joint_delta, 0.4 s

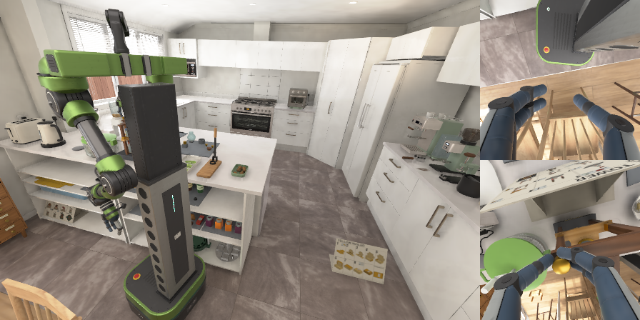R joints 14 51 71 14 -84 162, 760 -364 1224, 0 0 -100, -99 -13 0, 14, tips 0 -18 144, 12 4 142, -12 22 147. L joints -4 -51 116 3 -105 4, 37 219 840, 0 0 -100, -100 0 0, 40, tips 0 29 145, 12 -28 146, -12 -28 146. Torso joints 767. Base. Camera -914 584 1675, 44 -78 -44, -86 -51 4

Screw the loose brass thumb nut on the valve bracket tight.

R500498501501500500542t500480501i500534505m500512500 L499500500500500501501t500500500i500501500m500501500 B500500500
